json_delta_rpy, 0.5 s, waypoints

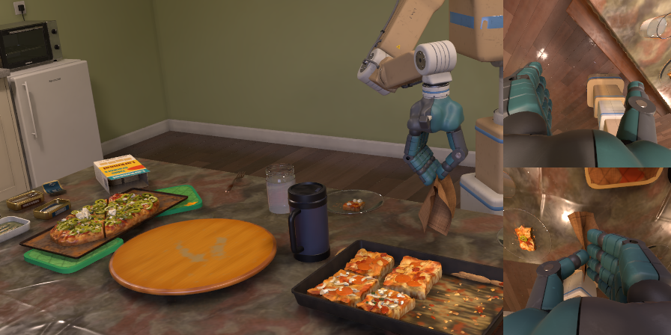R 466 -433 173, 0 1 -100, -59 -81 -1, 0, tips 0 -9 177, 43 11 182, 14 11 182, -14 11 182, -43 11 182. L 653 241 287, 0 0 -100, 0 -100 0, 156, tips 0 97 180, 43 -93 183, 14 -93 183, -14 -93 183, -43 -93 183. Camera 1952 -1021 728, -95 10 -31, 13 99 -9

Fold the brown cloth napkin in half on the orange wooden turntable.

{"right": {"thumb": {"thumb_x": 0.0, "thumb_y": 14.8, "thumb_z": -7.2}, "index": {"index_x": 0.0, "index_y": -5.8, "index_z": -2.2}, "middle": {"middle_x": 0.0, "middle_y": -5.8, "middle_z": -2.2}, "ring": {"ring_x": 0.0, "ring_y": -5.8, "ring_z": -2.2}, "little": {"little_x": 0.0, "little_y": -5.8, "little_z": -2.2}}, "left": {"position": {"x": 0.2, "y": 0.1, "z": -0.1}}}
